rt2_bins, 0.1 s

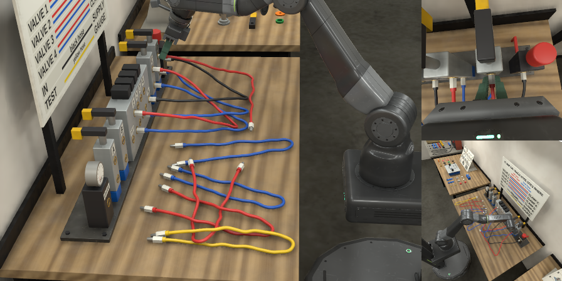R 738 -285 134, 45 0 -90, 1 -100 0, 15. Base. Camera 302 1563 1025, 14 -83 -54, -99 -13 -5

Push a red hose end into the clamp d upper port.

0 125 128 127 128 128 128 255 128 128 128
